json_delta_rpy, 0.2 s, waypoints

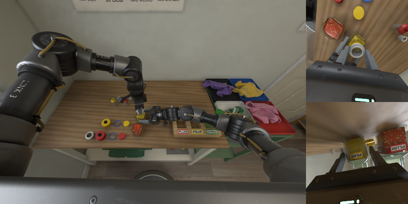R 503 76 47, 17 88 -44, -98 19 0, 72. L 507 89 121, 0 0 -100, 97 23 0, 47. Base. Camera 126 1 676, 62 1 -79, 2 -100 0

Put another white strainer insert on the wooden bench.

{"left": {"position": {"x": 0.2, "y": 0.0, "z": 4.8}, "rotation": {"roll": 0.0, "pitch": 0.1, "yaw": 0.0}, "grip": 0.38}, "base": {"forward": 0.1, "left": 0.0, "turn_left": 0.0}}
